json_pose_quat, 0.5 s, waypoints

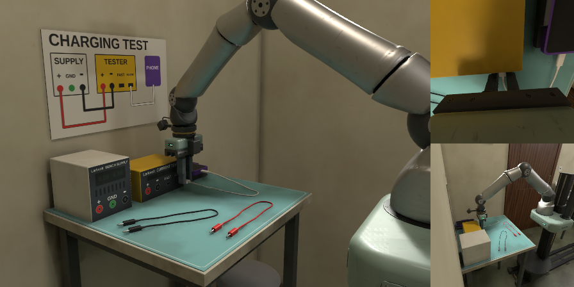R 649 -51 36, 0 0 -100, 0 -100 0, 15. Base. Camera 3 710 341, 57 -80 -20, -82 -58 0
{"arm": {"position": [0.649, -0.051, 0.036], "rotation": [0.002, 1.000, 0.001, -0.001], "gripper": 0.015}, "base": [0.000, 0.000, 0.000]}

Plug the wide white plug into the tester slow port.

{"arm": {"position": [0.653, -0.051, 0.036], "rotation": [-0.003, 1.000, 0.001, 0.000], "gripper": 0.000}}
